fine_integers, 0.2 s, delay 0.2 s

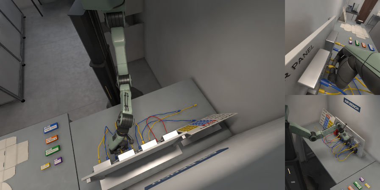R 169 -737 1046, 28 -27 -92, -90 -41 -16, 0, tips 23 44 127, 25 69 130, 8 53 76, -13 51 67. Base. Camera 321 -830 1968, -5 48 -87, 100 7 -1
16888,-73651,104586,25135,-16666,6008,0,2261,4409,12750,2463,6937,13047,787,5332,7643,-1348,5082,6737,0,0,0

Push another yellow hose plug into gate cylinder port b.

17322,-74298,104694,25131,-16641,6015,0,2500,6383,11614,2860,4927,11758,789,5334,7634,-1346,5085,6729,5,1,3
